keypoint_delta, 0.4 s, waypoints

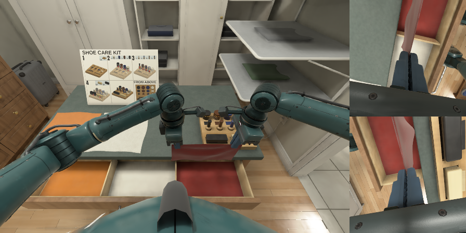R 212 450 311, -11 99 0, -1 0 100, 2. L 9 450 310, 10 99 0, 0 0 -100, 2. Base. Head 0 45. Camera 1426, 0 71 71, 100 0 0

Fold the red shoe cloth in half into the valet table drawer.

R530540499500500507500500497 L530540499500500506500500498 B500500500
